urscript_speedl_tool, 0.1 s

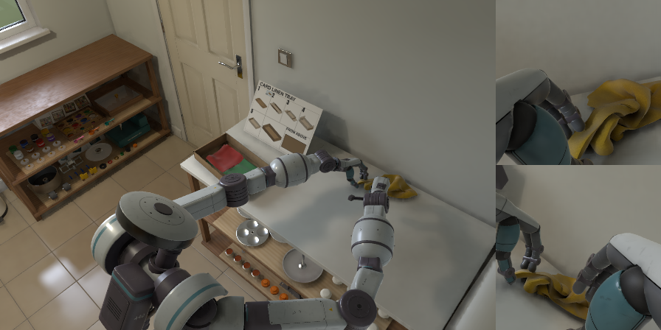R 486 1375 1158, 18 93 33, 44 -37 82, 50, tips 21 23 153, 30 93 155, 6 93 154. L 455 1465 1329, 44 87 -22, -68 16 -72, 38, tips 22 -30 153, 30 -88 154, 6 -88 154. Base. Camera 2293, -4 71 71, 100 6 0

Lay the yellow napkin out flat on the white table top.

speedl(in_tool([0.000, 0.000, 0.000, 0.00, 0.00, 0.00]), a=5) # right
rq_move(149) # right
set_thumb([0.000, 0.000, 0.000]) # right
set_index([0.000, 0.000, 0.000]) # right
set_middle([0.000, 0.000, 0.000]) # right
speedl(in_tool([-0.002, 0.006, 0.000, 0.00, 0.00, 0.00]), a=5) # left
rq_move(186) # left
set_thumb([-0.002, -0.022, 0.004]) # left
set_index([0.000, 0.013, -0.001]) # left
set_middle([0.000, 0.011, -0.001]) # left
set_base([0.000, 0.000, 0.00])
